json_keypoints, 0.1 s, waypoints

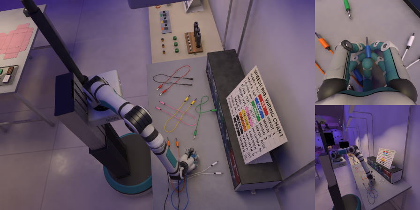R 477 -343 878, 49 46 -74, -4 -84 -54, 25, tips 0 -25 147, 24 -8 147, 8 14 148, 12 -17 93, -11 -3 143. Base. Camera 329 -766 2225, 2 54 -84, 96 -23 -13
{"arm": {"points": [419.0, -397.9, 966.8, 478.4, -323.9, 889.8, 476.6, -361.8, 865.3], "thumb": [0.0, -24.7, 146.6], "index": [23.7, -7.9, 147.2], "middle": [8.2, 14.2, 147.6], "ring": [12.0, -16.8, 93.0], "little": [-10.5, -3.5, 143.2]}, "base": [0.0, 0.0, 0.000]}

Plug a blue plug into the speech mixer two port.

{"arm": {"points": [416.3, -396.7, 990.7, 476.2, -329.6, 909.9, 474.9, -355.3, 893.3], "thumb": [0.0, -24.8, 146.6], "index": [24.1, -8.0, 147.7], "middle": [0.1, 9.1, 143.6], "ring": [11.9, -16.7, 93.0], "little": [-6.1, 0.9, 139.4]}, "base": [0.0, 0.1, 0.000]}
